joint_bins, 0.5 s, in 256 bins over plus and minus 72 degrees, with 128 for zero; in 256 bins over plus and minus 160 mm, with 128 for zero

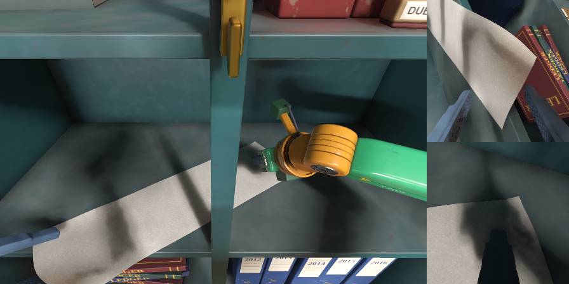R joints 104 44 -95 108 -116 63 56, 502 -102 17, 69 19 -70, 28 -96 1, 0. L joints 121 134 -93 140 -68 71 -113, 285 260 14, 67 -42 -61, -52 32 -79, 70. Torso joints 569. Head 0 38. Camera 137 1 352, 79 0 -61, 0 -100 0

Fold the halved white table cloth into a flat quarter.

128 128 128 128 128 128 128 0 128 128 128 128 128 128 128 43 128 128 128
